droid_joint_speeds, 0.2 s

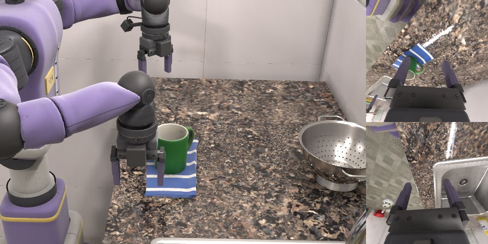R joints 103 76 -98 119 -87 90 -48, 300 -260 140, 0 0 -100, 100 1 0, 68. L joints 89 49 -73 120 94 -103 23, 310 131 176, 0 0 -100, 74 67 0, 68. Torso joints 435. Camera 371 -963 671, 1 86 -50, 100 0 2

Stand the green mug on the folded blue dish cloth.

done
